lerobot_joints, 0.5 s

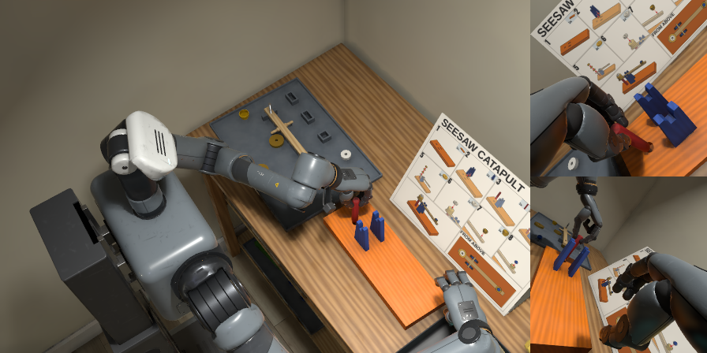R joints 7 49 19 89 110 -87 -66, 521 -390 152, 21 45 -87, 37 79 50, 49, tips 17 14 124, 27 80 125, 6 80 124, -16 81 121. L joints 36 14 -53 111 7 -96 57, 508 -63 134, 0 0 -100, -98 17 0, 9, tips 17 -35 123, 25 -60 125, 6 -60 125, -13 -42 57. Torso joints 635. Camera -1 -751 1562, 21 52 -83, 85 -52 -11
{"right_j1.pos": 7.0, "right_j2.pos": 49.1, "right_j3.pos": 19.5, "right_j4.pos": 89.0, "right_j5.pos": 109.7, "right_j6.pos": -87.1, "right_j7.pos": -66.1, "right_grip.pos": 51, "right_thumb_x.pos": 16.9, "right_thumb_y.pos": 13.8, "right_thumb_z.pos": 123.8, "right_index_x.pos": 26.5, "right_index_y.pos": 79.7, "right_index_z.pos": 124.9, "right_middle_x.pos": 5.6, "right_middle_y.pos": 79.7, "right_middle_z.pos": 124.5, "right_ring_x.pos": -15.6, "right_ring_y.pos": 80.7, "right_ring_z.pos": 121.2, "left_j1.pos": 35.7, "left_j2.pos": 14.1, "left_j3.pos": -52.8, "left_j4.pos": 111.2, "left_j5.pos": 7.4, "left_j6.pos": -96.0, "left_j7.pos": 56.7, "left_grip.pos": 9, "left_thumb_x.pos": 16.5, "left_thumb_y.pos": -35.0, "left_thumb_z.pos": 123.4, "left_index_x.pos": 24.7, "left_index_y.pos": -59.9, "left_index_z.pos": 124.7, "left_middle_x.pos": 5.6, "left_middle_y.pos": -60.2, "left_middle_z.pos": 124.5, "left_ring_x.pos": -13.5, "left_ring_y.pos": -41.9, "left_ring_z.pos": 56.9, "t1.pos": 634.9}

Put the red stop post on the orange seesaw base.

{"right_j1.pos": 7.0, "right_j2.pos": 49.1, "right_j3.pos": 19.5, "right_j4.pos": 89.0, "right_j5.pos": 109.7, "right_j6.pos": -87.1, "right_j7.pos": -66.1, "right_grip.pos": 52, "right_thumb_x.pos": 17.0, "right_thumb_y.pos": 13.5, "right_thumb_z.pos": 123.8, "right_index_x.pos": 26.6, "right_index_y.pos": 79.4, "right_index_z.pos": 124.9, "right_middle_x.pos": 5.6, "right_middle_y.pos": 79.6, "right_middle_z.pos": 124.7, "right_ring_x.pos": -16.0, "right_ring_y.pos": 80.7, "right_ring_z.pos": 121.2, "left_j1.pos": 35.2, "left_j2.pos": 14.3, "left_j3.pos": -53.1, "left_j4.pos": 111.0, "left_j5.pos": 7.1, "left_j6.pos": -95.2, "left_j7.pos": 56.7, "left_grip.pos": 0, "left_thumb_x.pos": 18.7, "left_thumb_y.pos": -54.0, "left_thumb_z.pos": 116.9, "left_index_x.pos": 23.7, "left_index_y.pos": -50.3, "left_index_z.pos": 121.6, "left_middle_x.pos": 5.6, "left_middle_y.pos": -51.4, "left_middle_z.pos": 120.9, "left_ring_x.pos": -13.2, "left_ring_y.pos": -41.1, "left_ring_z.pos": 57.3, "t1.pos": 634.9}
